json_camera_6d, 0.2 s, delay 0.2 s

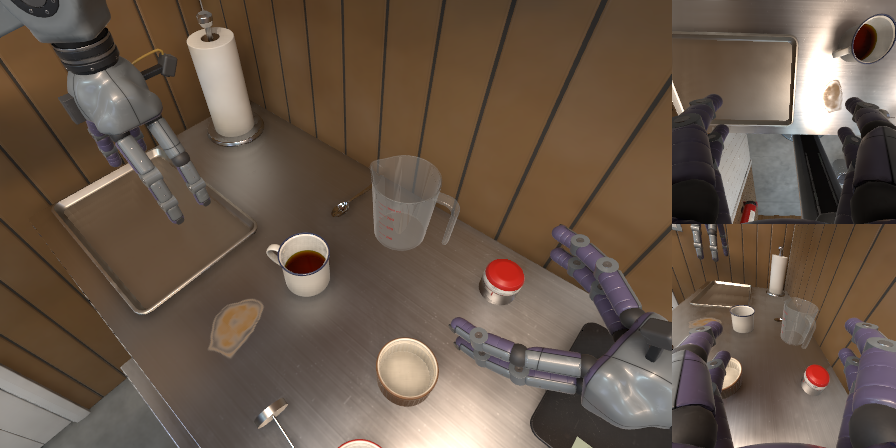R 219 81 475, -54 -46 71, 78 -60 21, 151, tips 22 -87 176, 22 87 176, -22 87 176, -22 -87 176. L -269 -72 583, 4 64 77, 73 51 -45, 151, tips 22 88 176, 22 -88 176, -22 -88 176, -22 88 176. Camera 1517, -4 -64 -77
{"right": {"position": [0.219, 0.081, 0.475], "rotation": [-0.326, -0.658, -0.679, 0.776, -0.596, 0.205], "gripper": 0.151, "thumb": [0.022, -0.087, 0.176], "index": [0.022, 0.087, 0.176], "middle": [-0.022, 0.087, 0.176], "ring": [-0.022, -0.087, 0.176]}, "left": {"position": [-0.269, -0.072, 0.583], "rotation": [0.679, -0.582, 0.448, 0.734, 0.506, -0.454], "gripper": 0.151, "thumb": [0.022, 0.088, 0.176], "index": [0.022, -0.088, 0.176], "middle": [-0.022, -0.088, 0.176], "ring": [-0.022, 0.088, 0.176]}}

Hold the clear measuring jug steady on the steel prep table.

{"right": {"position": [0.223, 0.067, 0.519], "rotation": [-0.252, -0.730, -0.636, 0.808, -0.520, 0.276], "gripper": 0.151, "thumb": [0.022, -0.087, 0.176], "index": [0.022, 0.087, 0.176], "middle": [-0.022, 0.087, 0.176], "ring": [-0.022, -0.087, 0.176]}, "left": {"position": [-0.268, -0.073, 0.583], "rotation": [0.679, -0.582, 0.448, 0.734, 0.506, -0.454], "gripper": 0.151, "thumb": [0.022, 0.088, 0.176], "index": [0.022, -0.088, 0.176], "middle": [-0.022, -0.088, 0.176], "ring": [-0.022, 0.088, 0.176]}}
